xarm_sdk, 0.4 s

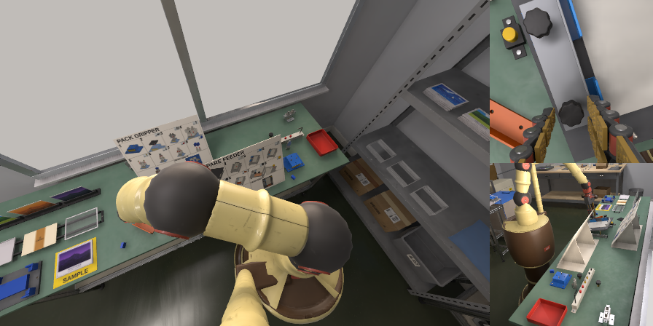R 272 544 114, 20 6 -98, -1 -100 -6, 38. Base. Camera 38 190 947, 47 -7 -88, -13 -99 1
arm.set_servo_cartesian([271.8, 543.9, 114.4, -176.4, -11.4, -1.1])
arm.set_gripper_position(246)
base.move(0.0, 0.0, 0.0)

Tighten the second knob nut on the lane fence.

arm.set_servo_cartesian([271.6, 543.9, 113.9, -186.4, -10.1, 49.5])
base.move(0.1, -0.1, 0.0)
